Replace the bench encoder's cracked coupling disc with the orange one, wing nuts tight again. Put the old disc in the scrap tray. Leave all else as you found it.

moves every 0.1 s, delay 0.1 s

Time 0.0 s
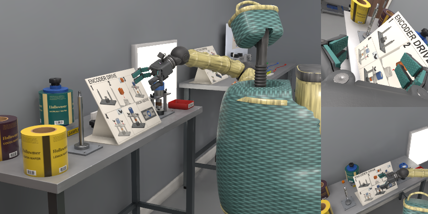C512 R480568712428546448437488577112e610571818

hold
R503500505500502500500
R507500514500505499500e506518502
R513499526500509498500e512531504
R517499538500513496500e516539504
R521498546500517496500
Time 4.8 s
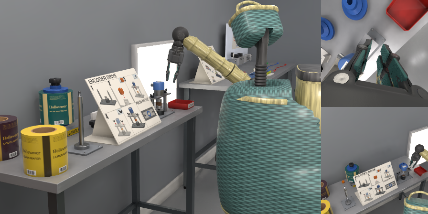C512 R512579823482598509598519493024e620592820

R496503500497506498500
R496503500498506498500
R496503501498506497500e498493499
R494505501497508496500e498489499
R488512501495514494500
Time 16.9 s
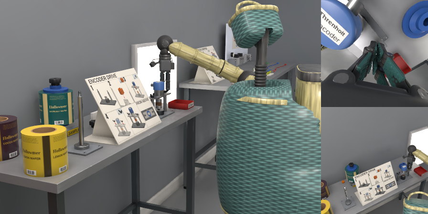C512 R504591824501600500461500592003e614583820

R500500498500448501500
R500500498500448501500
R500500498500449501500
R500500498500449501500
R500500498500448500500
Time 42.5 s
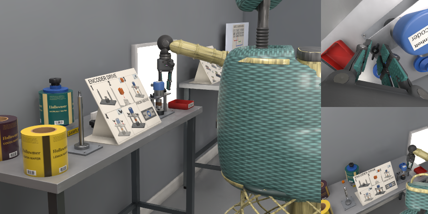C512 R504591824500600500402500479024e620565820

hold
hold
R499498496
hold
hold
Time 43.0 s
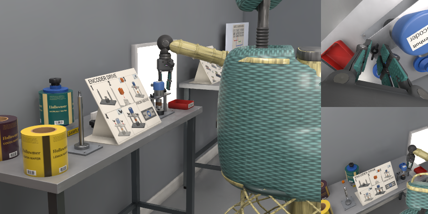C512 R504590824500600500402500479024e620564820

R500500498
hold
R500497499500510500500
R500490499500530500500
R500486499500545500500
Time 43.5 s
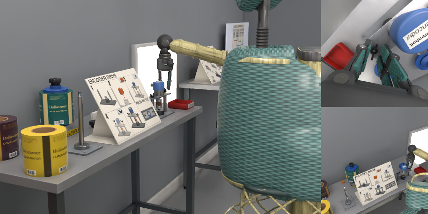C512 R504588824500600500400500509024e620564820

R500491499500551500500
R500497500499552500500
R500500500499551500500
R501501500499551500500
R501501500500552499500
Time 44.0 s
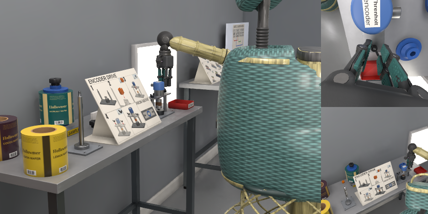C512 R504586823500600500443500582024e619563820

R500500500500552499500
R500500500500551500500
R500500500499551500500
R500500499499551500500
R500499499500551500500
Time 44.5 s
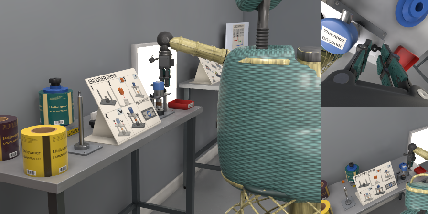C512 R504586824500600500536500593024e619563820

R500499499500551500500
R500500499500544500500
R500501499500533500500
R500505498500519500500
R500511498500507500476
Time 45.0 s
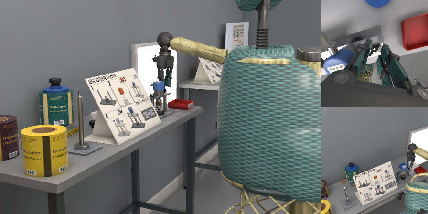C512 R504588824500600500588500547024e620564820

R500511498
R499505499500500500500
hold
hold
hold
R500500499500479500500
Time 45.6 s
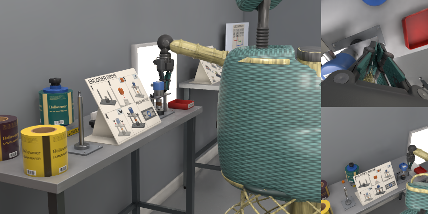C512 R504590824500600500588500547003e620565820

R500500499500458500500
R500500499501451500500
R499500499501451500500
R499500499500450501500
R499500499500450501500
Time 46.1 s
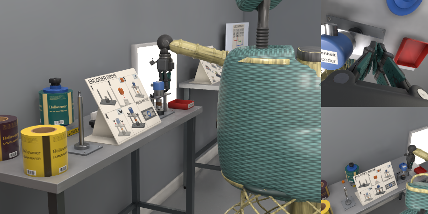C512 R504590824501600500531500595003e620564820

R499500499501450501500
R499500499501450501500
R499500499500451501500
R499500499500451501500
R499500499500450501500
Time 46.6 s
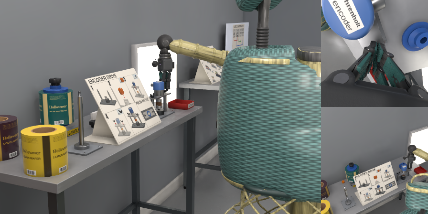C512 R504590824501600500434500575003e620564820

R499499498500450501500
R500497498500451501500
R500496498500459501500
R500496498500471501500
R499497498500484500500
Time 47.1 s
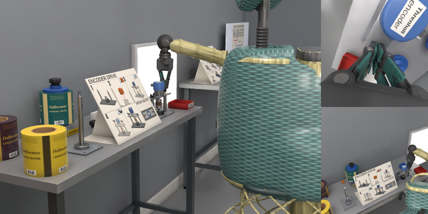C512 R504590824500600500400500510003e620564820

hold
hold
R500500498501500500500
hold
R500499499500500500500
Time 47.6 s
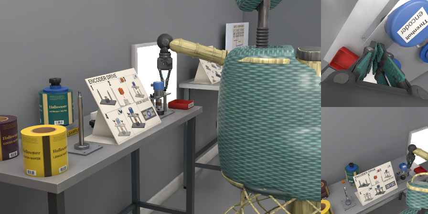C512 R504589824500600500400500500003e620564820

R500497499
R500495499
R502491501500501500500
R504487504500503500500
R510486510500507500500
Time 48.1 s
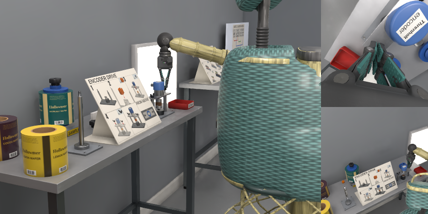C512 R505586824500600500400500501003e620563820

R516488517500511500500
R520498522500514500500
R520510524500517500500
R516526520500517499500
R511539515500516499500
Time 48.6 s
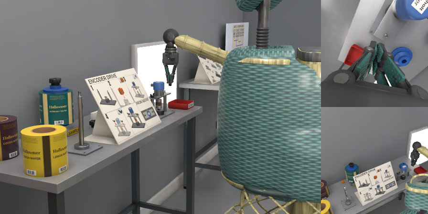C512 R514587835500600500404500529003e625573819

R506548509500514500500e515520495
R503550503501512500500
R502545500501510500500
R500537498500507500500
R499526497500504501500
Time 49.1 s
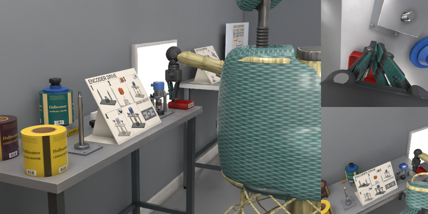C512 R516611839500600500412500547003e631581817

R499517496501502500500
R500510495501501500500
R499506495
R499502495
hold
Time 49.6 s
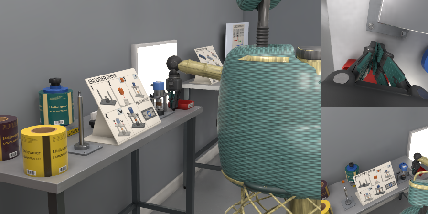C512 R516619839500600500413500550003e632582816

hold
hold
hold
hold
R500502501
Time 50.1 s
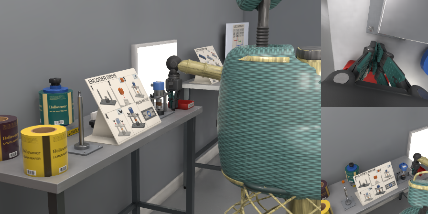C512 R516619838500600500413500550003e632582816

R500503503
hold
hold
R501503501500500500518
hold
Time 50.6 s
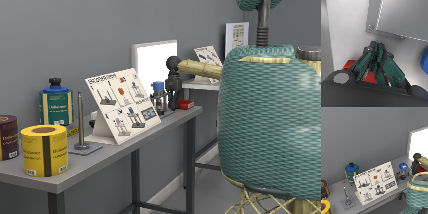C512 R516619839500600500413500550003e632583816

hold
hold
hold
R500500500
hold
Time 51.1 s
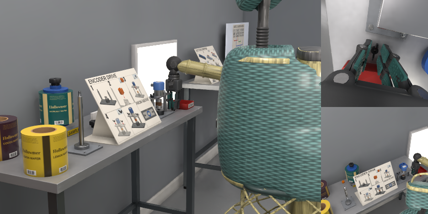C512 R516620839500600500413500550024e633583816

hold
hold
hold
hold
hold
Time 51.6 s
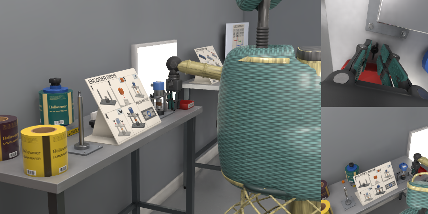C512 R516620840500600500413500550024e632583816

R499498496
R499497495
hold
hold
hold
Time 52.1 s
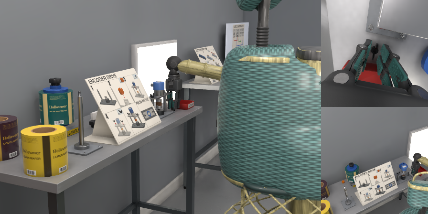C512 R516619839500600500413500550024e632583816

R500494498
R500488498
R501478497
R502468495
R503458492
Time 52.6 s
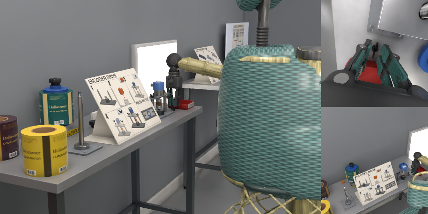C512 R517612838500600500413500550024e631581817

R504451490
R505447488
R506448487
R503462488
R499479490
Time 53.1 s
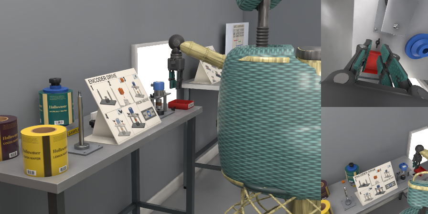C512 R519586833499600500413499550024e628575818

R498488493
R498489494
R499488494500499500500
R499488494e502492501
R495487490500498500500e499487502
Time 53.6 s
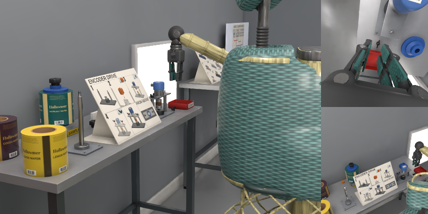C512 R519578829500600501413499549024e626572819

R486482477499497500500
R476479465500495500500
R469482458500494500500
R465486454500493500500
R464488452500493500500
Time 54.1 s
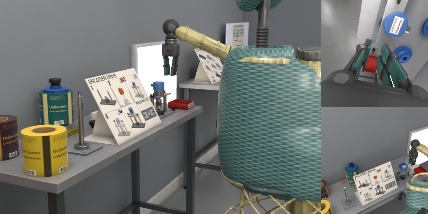C512 R508569813500600500409500542024e615557820

R465491454499494500500
R468498459499496500500
R473509467
R480524478499501501500
R487535490499504501500
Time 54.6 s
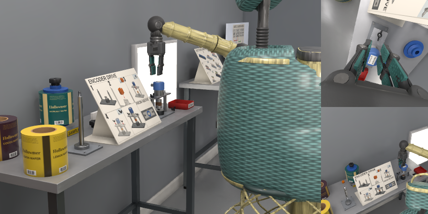C512 R491569791501600501406500535024e602546820

R493543500499506501500
R496542502499505500500
R498532499500503500500e503514502
R499522497500502501500e503511501
R499515497
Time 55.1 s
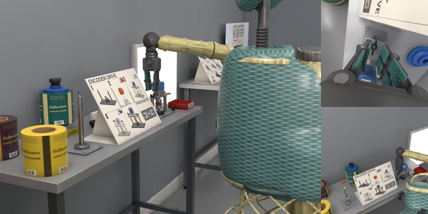C512 R488588790501600500409501542024e602551820

R500508498
R500504499
hold
hold
hold
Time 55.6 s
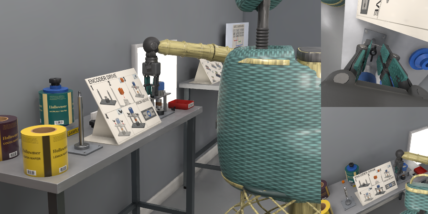C512 R488592790500600500410500543024e603552821

hold
R501499497
R502498497501500500476
hold
hold
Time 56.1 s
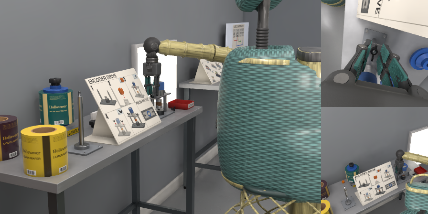C512 R488592789500600500410499543004e604552821

hold
hold
hold
R500500499500479500500
R500500500500458500500
R500500500500450500500
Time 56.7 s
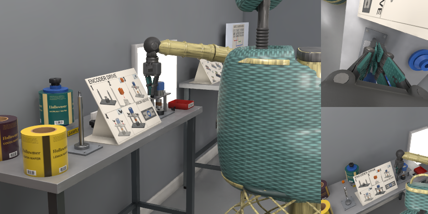C512 R488592789500600500403500522003e603552821

R500500500501450500500
R500500500501450500500
R500500500501450500500
R499500500501450501500
R499500499501449501500
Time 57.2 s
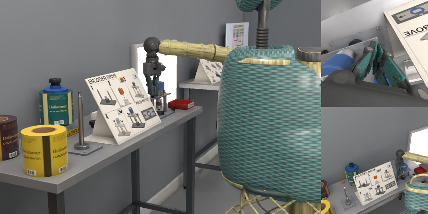C512 R489592789501600500425500434003e603552821

R499500499501449501500
R499500499501450501500
R499500499500456501500
R499500499500467501500
R499500498500479502516
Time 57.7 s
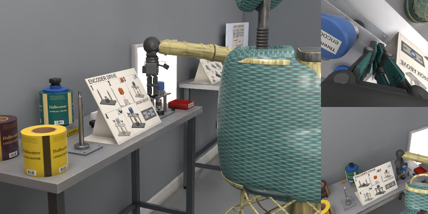C512 R489591790501600500503500400003e603552821

hold
R499500498500498501500
hold
R500495500500512500503e498502500
R500488500500533500500e497500500
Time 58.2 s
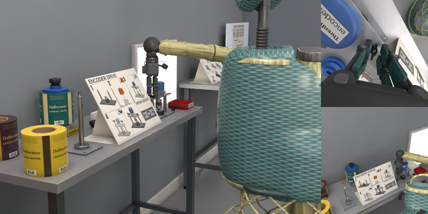C512 R488591789500600500514500401024e603552821

R500487499500547500500
R500491498500551500500
R500497499500551500500
R500499500499551500500
R500500499499551499500
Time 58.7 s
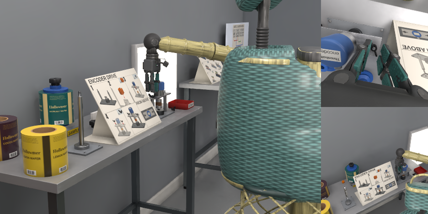C512 R488587789500600500432500426025e603551820

R500500499500552499500
R500499499500552500500
R500499499500551500500
R501500500500551500500
R500500499500551500500
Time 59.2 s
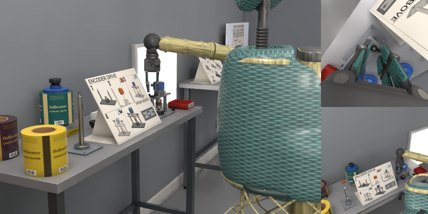C512 R489587790500600500403500524025e603550820

R500499499499551500500e498503500
R500499499499551500500
R500501500500543500500
R500501499500531500500
R500506499500518500500
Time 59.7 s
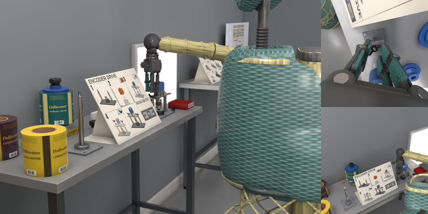C512 R488588790500600500448499586025e603551820

R500512499500507500475
R500511499
hold
hold
hold
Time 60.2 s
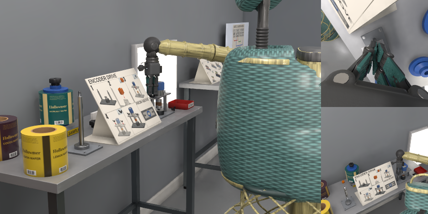C512 R488592790500600500458500591003e604552821

hold
R501499499500478500500
R501499499500456500500
R501499499500449500500
R500499499500448500500
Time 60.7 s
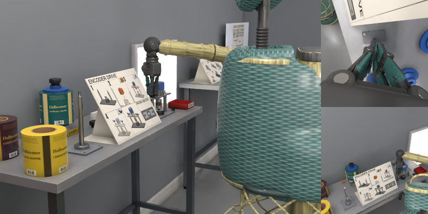C512 R488592790500600500419500559003e604552821

R500499499501448500500
R500499499501448500500
R500499499501448500500
R500499499501448501500
R500499499501449501500
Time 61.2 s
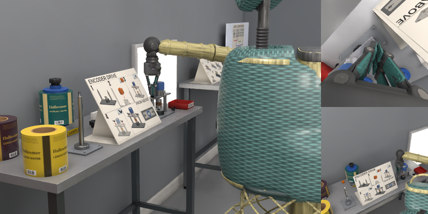C512 R489592790500600500406500465003e604552821

R500499499501449500500
R499499499501448500500
R499499499501448501500e501505501
R499499499501449501500
R499499499500452501500
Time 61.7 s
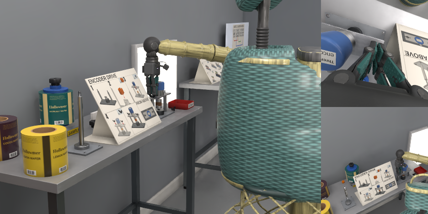C512 R489591790501600500475500403003e603552821

R499499499500462502500
R499499498500475502516
R499499498500488501500
hold
hold
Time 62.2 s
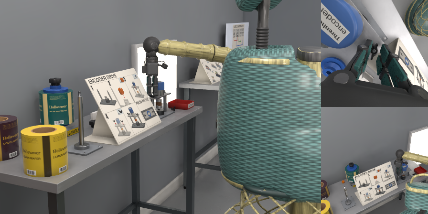C512 R488591789501600500516500401022e603552821

R501498500500507501503
R500491500500526501500
R500486499500544500500
R500489498500551499500
R500495499500551499500
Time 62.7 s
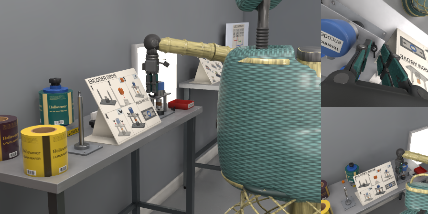C512 R489587789500600500453500412025e603551820

R500499500500551500500
R500500500500551500500
R500500499500551500500
R500499499499552500500
R500499499499552500500
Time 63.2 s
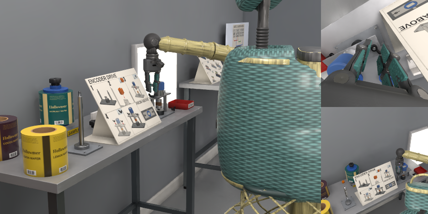C512 R488587789500600500402500480025e603550820

R500500499500551499500
R500500499500551499500e498501500
R500499499500552500500
R500499500500552500500
R500500499500546500500
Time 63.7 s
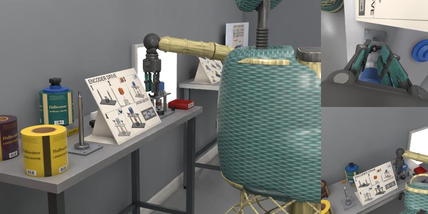C512 R488587790500600500435500576025e603550820

R500501499500534500500
R500504499500521500500
R500510499500510500500
R500512499500503500475
R500507499
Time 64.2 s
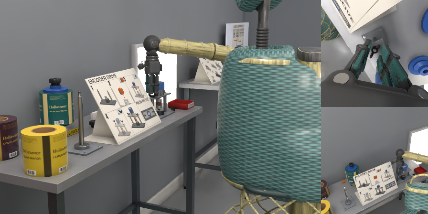C512 R488591789500600501458500591024e603551820

hold
hold
hold
hold
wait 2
R501499499500478500500
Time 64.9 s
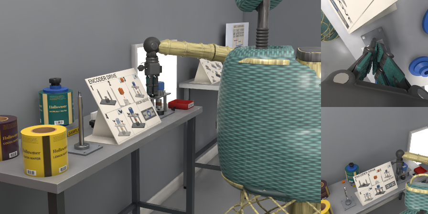C512 R488592790500600501455499589003e603551820

R501499499500457500500
R501499499500449500500
R500499499500448500500
R500499499500449500500
R500499499500449500500
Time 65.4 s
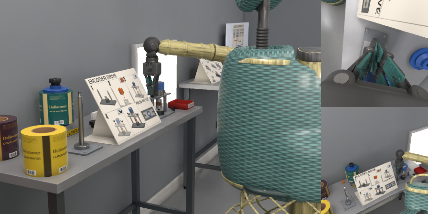C512 R488592789500600500401500515003e603551820

R500499499500449501500
R500499499500449501500e501505501
R500499499501449500500
R500499499501449500500
R499499499501449501500
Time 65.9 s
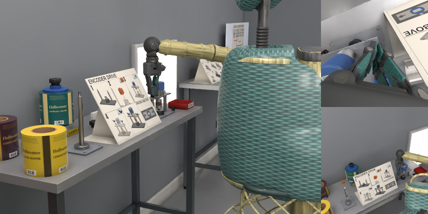C512 R489591790501600500431500427003e603552821

R499499499501449501500
R499499499501449501500
R499499499500451501500
R499499499500461501500
R499499498500473501516
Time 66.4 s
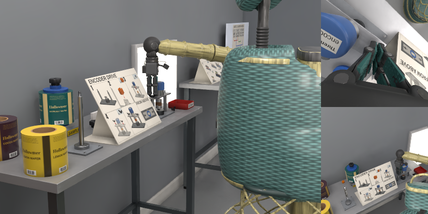C512 R489591790501600500503500400003e603552821

R499499498500486501500
R499499498500495501500
R500499499
R500498500500504501503
R500492500500522500500
